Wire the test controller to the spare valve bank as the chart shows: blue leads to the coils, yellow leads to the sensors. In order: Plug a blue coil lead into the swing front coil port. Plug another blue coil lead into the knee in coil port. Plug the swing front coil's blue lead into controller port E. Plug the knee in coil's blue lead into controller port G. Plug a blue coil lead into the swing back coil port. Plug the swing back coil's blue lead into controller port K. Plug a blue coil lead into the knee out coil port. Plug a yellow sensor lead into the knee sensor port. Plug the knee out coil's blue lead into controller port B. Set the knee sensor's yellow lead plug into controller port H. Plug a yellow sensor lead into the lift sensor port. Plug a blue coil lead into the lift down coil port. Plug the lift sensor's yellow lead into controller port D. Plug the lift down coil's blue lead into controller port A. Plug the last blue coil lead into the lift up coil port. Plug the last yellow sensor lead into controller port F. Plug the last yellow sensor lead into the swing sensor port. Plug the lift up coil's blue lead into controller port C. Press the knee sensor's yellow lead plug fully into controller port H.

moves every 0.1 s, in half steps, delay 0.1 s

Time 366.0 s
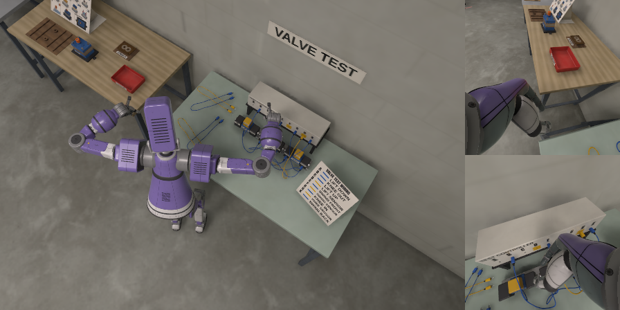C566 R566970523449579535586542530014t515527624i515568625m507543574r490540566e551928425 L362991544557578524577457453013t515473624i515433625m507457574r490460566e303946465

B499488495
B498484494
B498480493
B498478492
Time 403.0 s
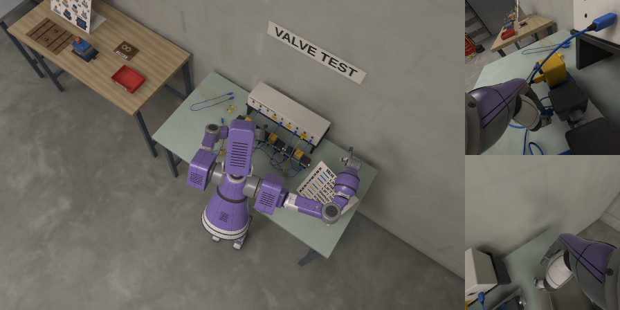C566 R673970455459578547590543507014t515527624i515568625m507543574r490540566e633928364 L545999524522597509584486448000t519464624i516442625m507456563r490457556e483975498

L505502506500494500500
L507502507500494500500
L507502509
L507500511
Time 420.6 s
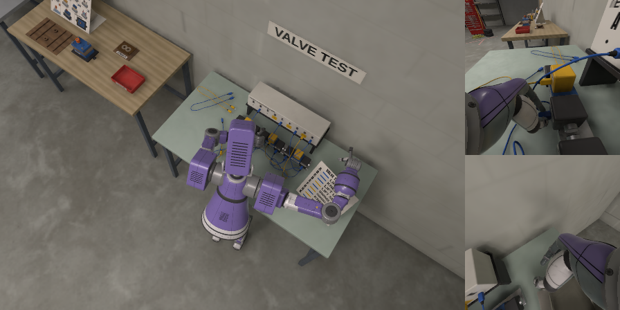C566 R673970455459578547590543507014t515527624i515568625m507543574r490540566e633928364 L546999526530587538591486460003t512464623i515437625m507455562r490457556e482981494

L474474481496514496500t501506500i500495500m500500502r500501501e455484515
L456468483493532495500t501508501r500501505e418472521
L440466486489550493500i500498500m500501505r500503507e381460519
L433470491485562494500t501505501m500502508r500502507
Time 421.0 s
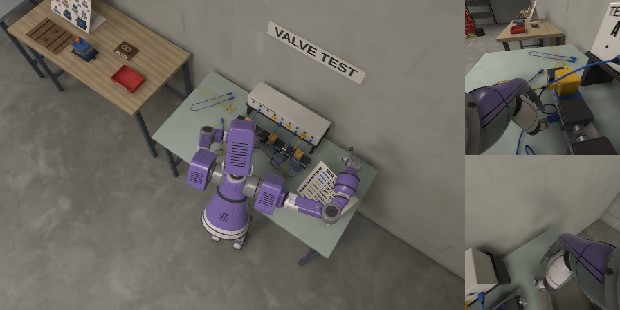C566 R673970455459578547590543507014t515527624i515568625m507543574r490540566e633928364 L541999523536587532585483450010t513469623i515433625m507455564r490458558e472978497

L433474493485566496500m500502508r500501505
L431480497488566499500t501502500m500500505
L430482501492566499500m500500502r500500502
L424486508494566501500m500500502e383438462
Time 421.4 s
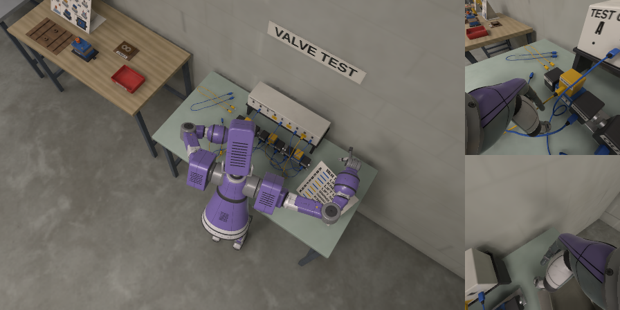C566 R673970455459578547590543507014t515527624i515568625m507543574r490540566e633928364 L527999520547588505555475420013t514473624i515433625m507457572r490460565e444968496

L423492510496566502500e397438457
L419494511498566502500
L418498509500566500500
L416500509502566500500
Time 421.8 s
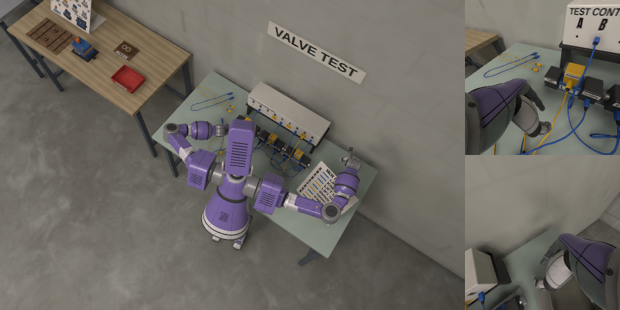C566 R673970456459578547590543507014t515527624i515568625m507543574r490540566e633928364 L511999520542589480512473405014t515474624i515433625m507457574r490460566e423956487

L417500513506562499500
L419500513508558497500
L419502511508556495500
L416504509509556493500
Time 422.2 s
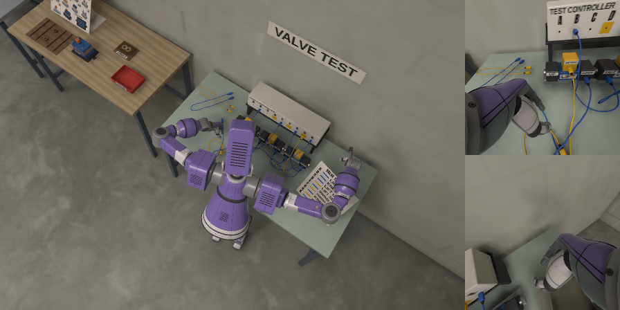C566 R673970455459578547590543507014t515527624i515568625m507543574r490540566e633928364 L494999521531589467469476408014t515474624i515433625m507457574r490460566e411950477

L416508505511554491500
L416510505511550489500
L416514505509548487500
L418518505508546485500
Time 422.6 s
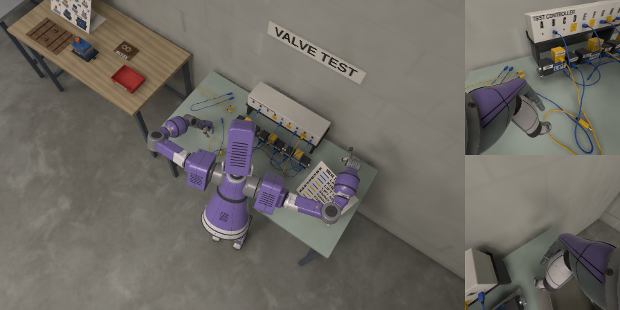C566 R673970455459578547590543507014t515527624i515568625m507543574r490540566e633928364 L476999522523590464436485424014t515474624i515433625m507457574r490460566e406947470

L432518503508540483500
L448518501506530485500
L468518499505518491500
L486514497502510496500
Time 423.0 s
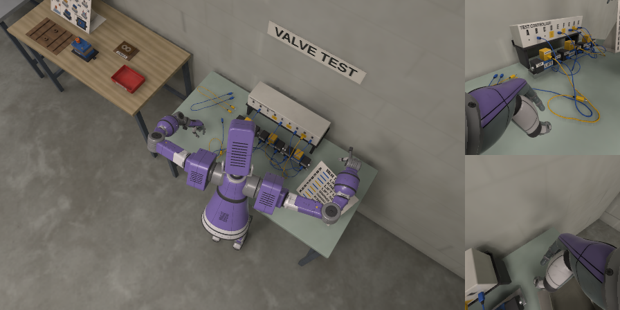C566 R673970456459578547590543507014t515527624i515568625m507543574r490540566e633928364 L461999523522590463417498445014t515474624i515433625m507457574r490460566e406950470

L496508498
hold
hold
L508488499500504500500
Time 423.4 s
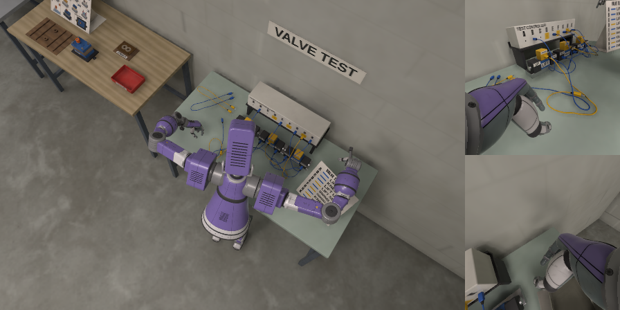C566 R673970456459578547590543507014t515527624i515568625m507543574r490540566e633928364 L459999523522590462414500448014t515474624i515433625m507457574r490460566e407951471

L522476500500510500500
L550472499500526500500
L580474496500540500500e535508547
L602484495500552500500
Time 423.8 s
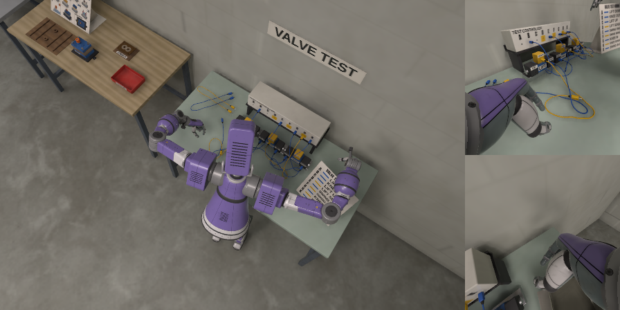C566 R673970455459578547590542507014t515527624i515568625m507543574r490540566e633928364 L464999522519590460410500456014t515474624i515433625m507457574r490460566e408951473

L612494496500556500500
L612504494500556500500
L608508493500556500500
L590516491500548500500e590520557
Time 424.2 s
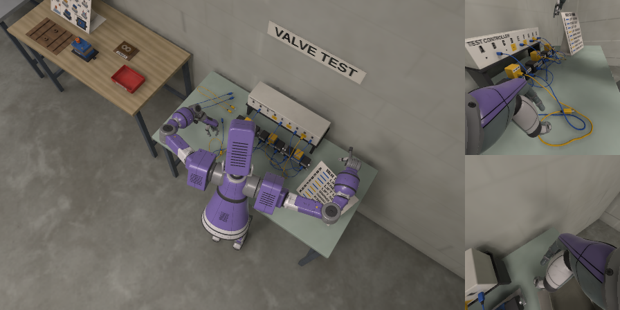C566 R673970456459579547590542507014t515527624i515568625m507543574r490540566e633928364 L485999521503590456400500494014t515474624i515433625m507457574r490460566e422956487

L571522490500536500500
L541524492500522500500
L519522492500512500500
L504514496
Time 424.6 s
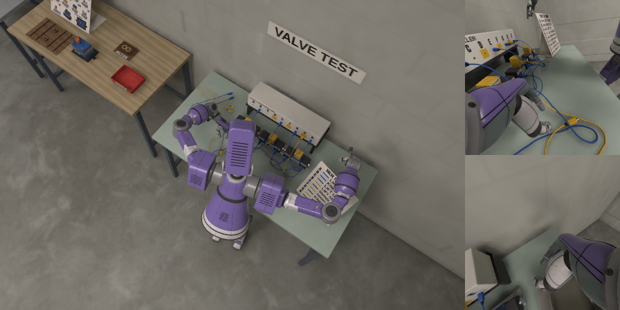C566 R673970456459579547590542507014t515527624i515568625m507543574r490540566e633928364 L500999520490590457402500521014t515474624i515433625m507457574r490460566e438960497

hold
hold
hold
L497504494
L494510485
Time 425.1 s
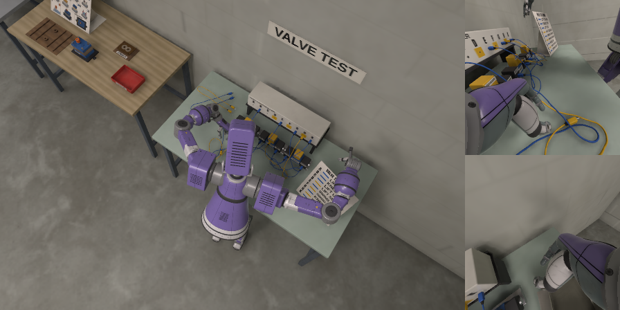C566 R673970455459578547590543507014t515527624i515568625m507543574r490540566e633928364 L500999519490590457403500523014t515474624i515433625m507457574r490460566e439961497

L491518469500498500500
L487526457
L487530453
L487534453500498500500
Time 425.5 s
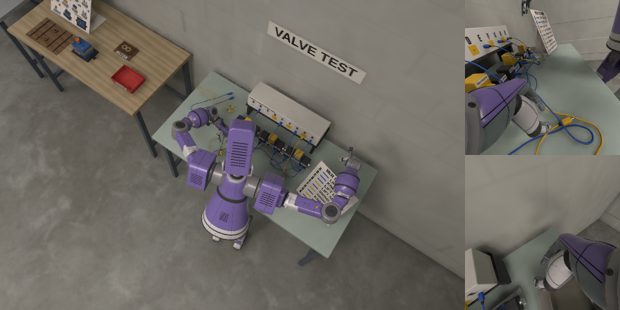C566 R673970456459578547590543507014t515527624i515568625m507543574r490540566e633928364 L499999513490590457403500522014t515474624i515433625m507457574r490460566e435962494

L487536457
L488536461
L491538469
L494536479e499508494
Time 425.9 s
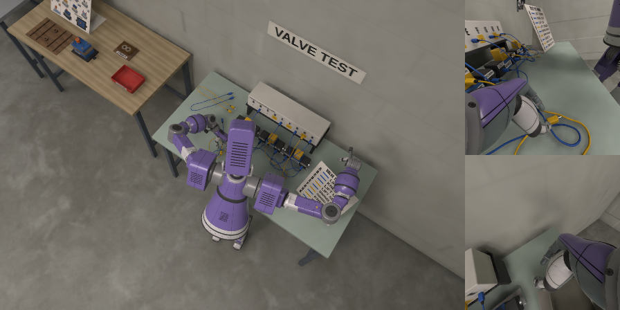C566 R673970455459578547590543507014t515527624i515568625m507543574r490540566e633928364 L496999504490590457402500521014t515474624i515433625m507457574r490460566e430964490

L499528488
L502516496
L500510498
Li499500500
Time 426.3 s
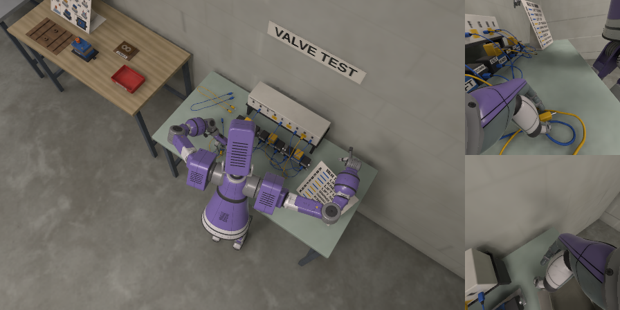C566 R673970455459578547590543507014t515527624i515568625m507543574r490540566e633928364 L496999501490590457402500521014t515474624i515432626m507457574r490460566e431966490

hold
Lt500498500i499502500
L500502500t501495500i501506499
Lt500499501i500502500
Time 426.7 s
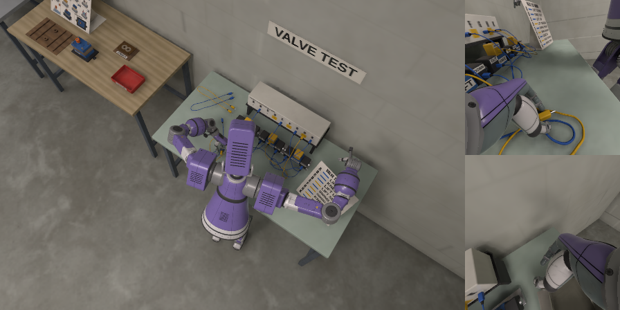C566 R673970455459578547590543507014t515527624i515568625m507543574r490540566e633928364 L496999501491590457402500521013t515473624i515433626m507457574r490460566e431966490

Lt501495499i501507498m499499500r500500499
Lt500499500i500502500r499500500
Lt500496500i500504500r500500501
Lr500500501
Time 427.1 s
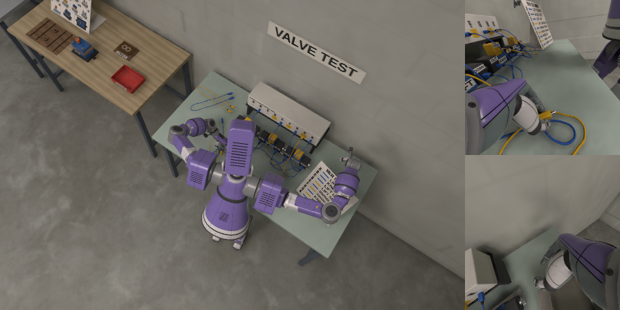C566 R673970456459578547590543507014t515527624i515568625m507543574r490540566e633928364 L496999501491590457402500521008t515469624i515436625m506456574r490460566e431966490

Lt500496500i500504500
Lt500496500i501505500
Lt500496500i501506500
Lt500496500i501507500
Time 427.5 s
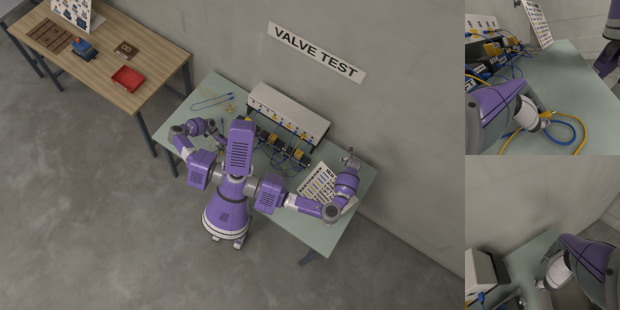C566 R673970455459578547590543507014t515527624i515568625m507543574r490540566e633928364 L496999501491590457402500521003t515466624i515438626m506456574r490460567e431966490

Lt500496499i501507498r500500499
Lt501486495i502516494m500500498r500500497
Lt502477491i504525490m501500497
Lt503475490i505526489r500500497
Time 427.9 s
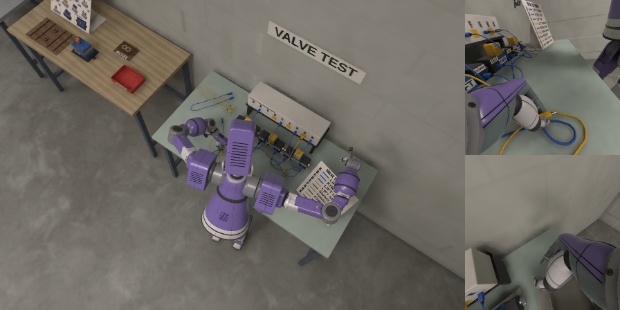C566 R673970455459578547590543507014t515527624i515568625m507543574r490540566e633928364 L496999501491590457402500521001t515464624i515440626m506456573r490460565e431966490

L495502490m500500497r500500497
L494498481m500500497r500500497
L487492455m500500497r500500497
L485484431m500500497r500500497
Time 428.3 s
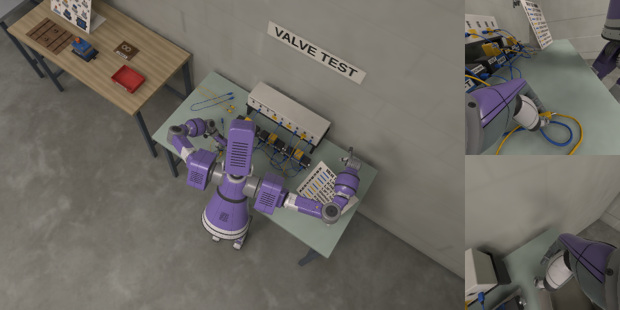C566 R673971456459578547590543507014t515527624i515568625m507543574r490540566e633928364 L495999499490590457402500521000t514463624i515441626m506456569r490460561e430966489

L482474421
L486468429m500500497r500499497
L494466460
L501468492
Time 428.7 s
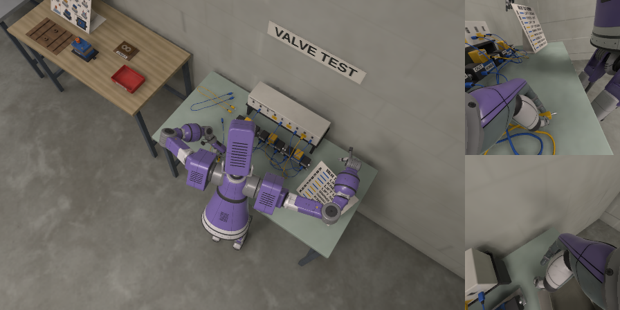C566 R673970455459578547590543507014t515527624i515568625m507543574r490540566e633928364 L492999484490590458402500521000t514463624i515441626m507456566r490459558e420962483

L505470506m500500497r500499499
L503478506e498486504
L500488502
hold
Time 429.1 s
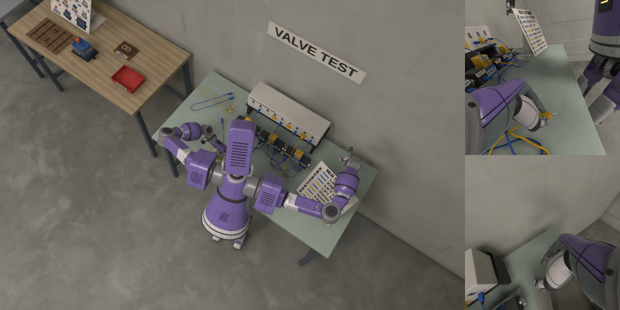C566 R673971456459578547590543507014t515527624i515568625m507543574r490540566e633928364 L492999484490590457402500521000t514463624i515441626m507456563r490458556e418959482

hold
hold
hold
L504486502500496500500
L509472505500490502500
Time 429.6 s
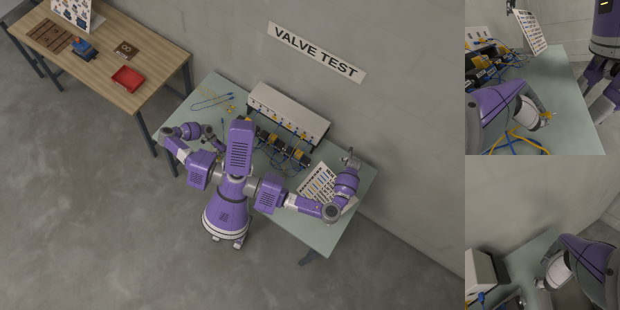C566 R673970456459578547590543507014t515527624i515568625m507543574r490540566e633928364 L493999484490590457402500521000t514463624i515441626m507456563r490458556e418958482

L524454514500474502500
L538444520500458504500
L547438527501446506500
L552442531501440506500
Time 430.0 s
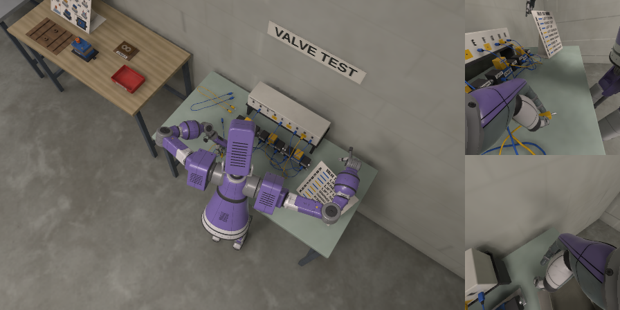C566 R673970456459578547590543507014t515527624i515568625m507543574r490540566e633928364 L499999488498590456400497499000t514463624i515441626m507456563r490458556e416955481

L552450531498436504500
L555452530498434504500
L555458526497434506500
L561462526496434504500e518488522
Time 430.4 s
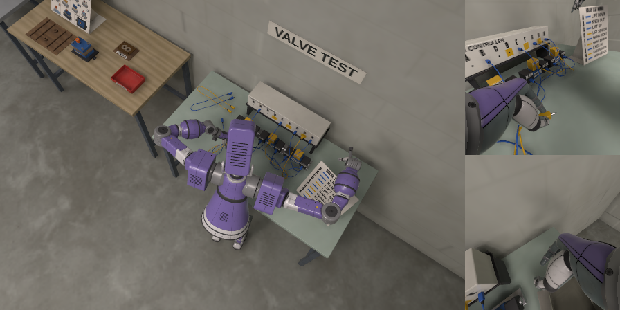C566 R673970455459578547590543507014t515527624i515568625m507543574r490540566e633928364 L510999494514590458411493455000t514463624i516441626m507456563r490458556e414951480

L563466530494432505500
L564468531494432505500
L562472534496432504500
L558476534496432502500
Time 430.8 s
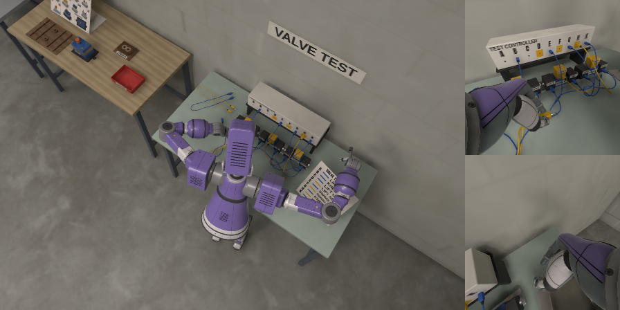C566 R673970456459578547590542507014t515527624i515568625m507543574r490540566e633928364 L524999501529589465442487419000t514463624i516441626m507456563r490458556e420950487

L558482534496432500500
L558488532494432501500
L562488534494432503500e600516548
L564486535494432503500e613510544
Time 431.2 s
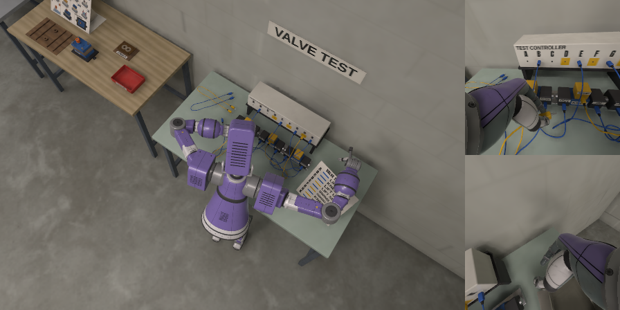C566 R673970455459579547590542507014t515527624i515568625m507543574r490540566e633928364 L537999509542588479486484402000t514463624i516441626m507456563r490458556e434955496

L566488535494432501500e619510538
L564494533492432499500e620516528
L564498533494432499500e622516517
L568498533494434499500e625512505
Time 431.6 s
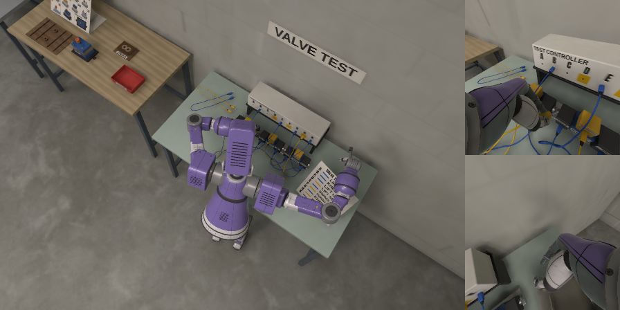C566 R673971456459579547590543507014t515527624i515568625m507543574r490540566e633929365 L551999517548587497533479408000t514463624i516441626m507456563r490458556e458957504

L570504537494434499500e626512495
L573508541494434497500e625510487
L571514543496442496500e617508480
L565514543498452498500e604502473
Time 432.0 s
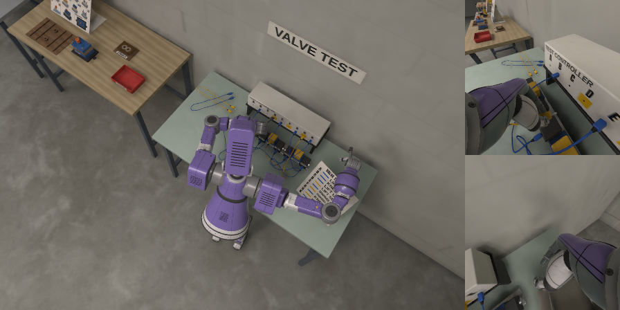C566 R673971456459579547590543507014t515527624i515568625m507543574r490540566e633928364 L565999526547587516570474434000t514463624i516441626m507456563r490458556e483959504

L546512537500466498500e576498476
L529510529500482498500
L517508524
L512504521
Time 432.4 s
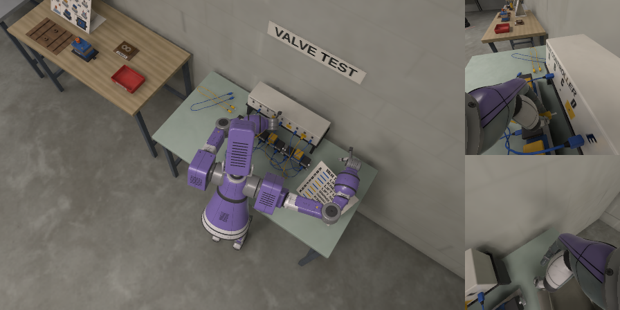C566 R673970455459579547590542507014t515527624i515568625m507543574r490540566e633928364 L574999534544586524582472450000t514463624i516441626m507456563r490458556e500959499

L510500515
L507500511
L505500510
L505502506
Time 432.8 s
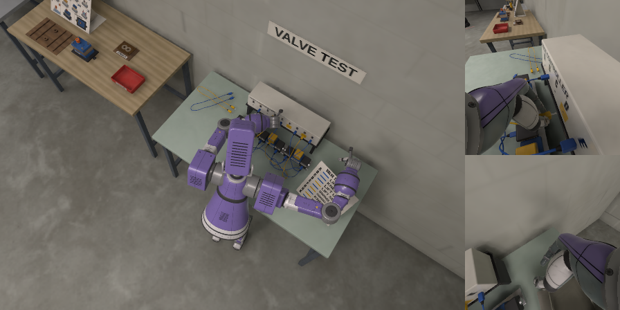C566 R673970455459578547590543507014t515527624i515568625m507543574r490540566e633928364 L576999537544586524582472450000t514463624i516441626m507456563r490458556e503959498

hold
hold
hold
hold
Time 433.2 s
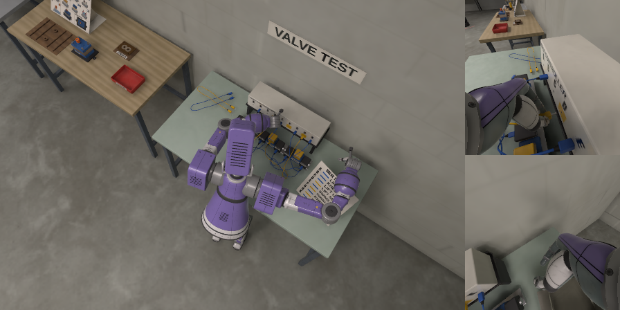C566 R673970455459578547590543507014t515527624i515568625m507543574r490540566e633928364 L576999537544586524582472450000t514463624i516441626m507456563r490458556e503959498

hold
hold
hold
hold
hold
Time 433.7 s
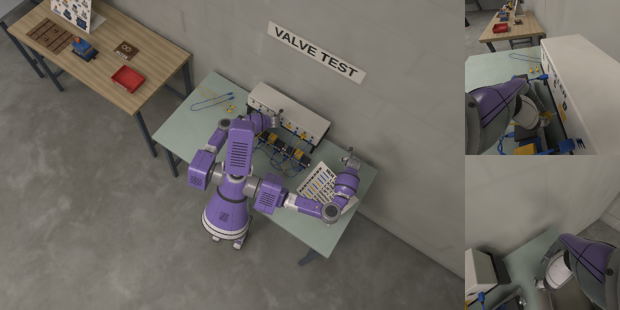C566 R673970456459578547590543507014t515527624i515568625m507543574r490540566e633928364 L576999537544586524582472450000t514463624i516441626m507456563r490458556e503959498

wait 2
L502498504496502504500
L507498507491504507500
L509498509490502505500
L509498509494502503500
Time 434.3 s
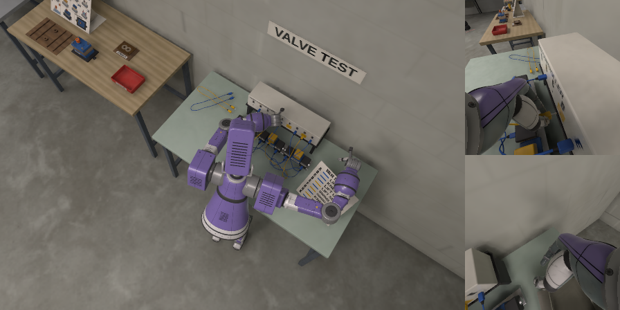C566 R673970455459578547590542507014t515527624i515568625m507543574r490540566e633928364 L577999538542589520582473450000t514463624i516441626m507456563r490458556e505958497

L507498507
L505498508e510484499
L505500508e508482499
L505498510e508484499
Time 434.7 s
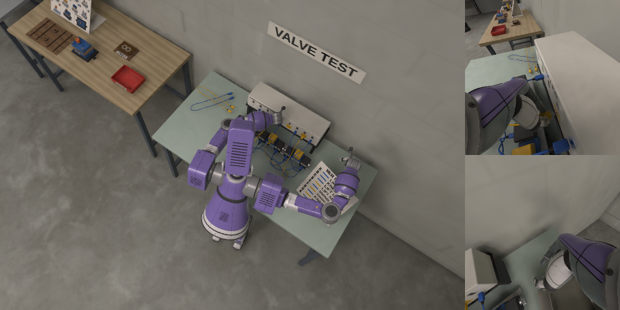C566 R673970455459578547590542507014t515527624i515568625m507543574r490540566e633928364 L578999540541589519582473450000t514463624i516441626m507456563r490458556e508956496

L505500508
L505498508
L505500506
hold
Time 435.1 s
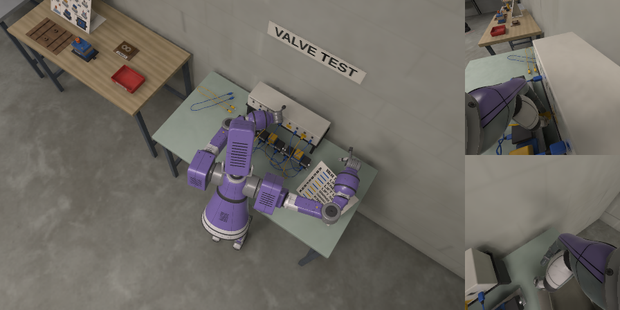C566 R673970455459578547590543507014t515527624i515568625m507543574r490540566e633928364 L579999541541589518582473450000t513463624i515441626m507456563r490458556e509954496

hold
hold
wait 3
L504500502t505473488i505528487m500499500r500499499
L504500504500498500500t506471487i506531486
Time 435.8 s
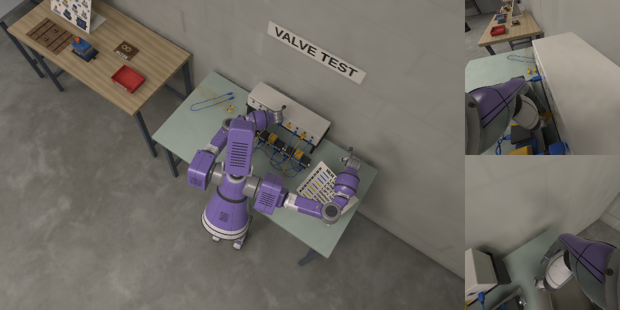C566 R673970455459578547590542507014t515527624i515568625m507543574r490540566e633928364 L579999541541589519582473450000t514463624i516441626m507456563r490458556e510954496

L504500504t506470487i506531485
L507500505
L507500505
L509500507500498500500
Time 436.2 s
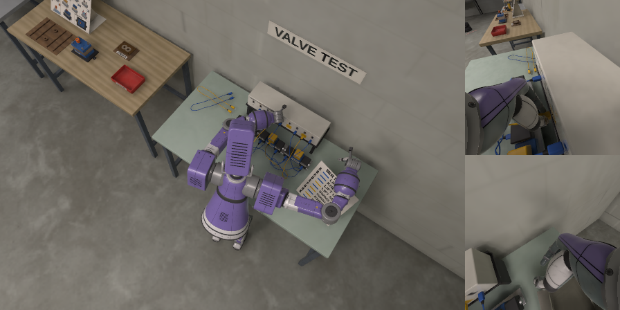C566 R673970455459578547590542507014t515527624i515568625m507543574r490540566e633928364 L580999542541589519583473451000t513463624i516440626m507455563r490457555e511953495

L509500509
L511500509502498498500
L513500511502498498500
L513500513
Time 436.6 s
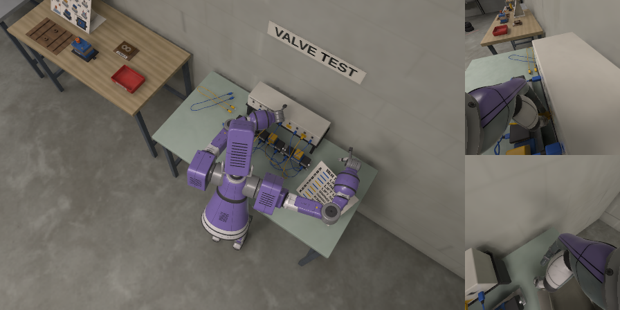C566 R673970455459578547590542507014t515527624i515568625m507543574r490540566e633928364 L580999543540589520583473452000t512462624i515440626m507455563r490457555e512953494

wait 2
Lt509472487
hold
R500500502
R491494507500496500500 L504498504
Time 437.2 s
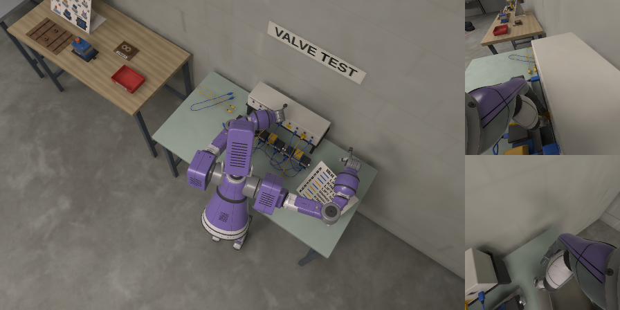C566 R673970455459578547590542507014t515527624i515568625m507543574r490540566e633928364 L581999543540589520584473453000t512462624i515440626m507455563r490457555e514953493

R477488512500488500500 L502498500t507478491i504525490
R452480523500478500500 L500500500t502492498i501509498
R429474532500468500500 L500498500t499500500i499500500
R413474535500460500500 L498496500t498501500i496499499
